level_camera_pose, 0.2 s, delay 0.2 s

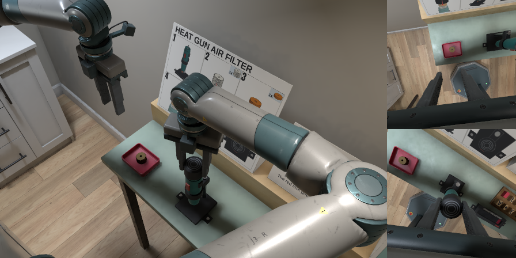R 0 705 467, 1 100 0, 93 0 -36, 51. L -216 621 614, 0 100 0, 73 0 -68, 48. Camera 923, 0 76 65, 100 0 0
R500676367501600500593500464051 L446655404500600500573500432048

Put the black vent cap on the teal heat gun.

R500677367501600500518500402041
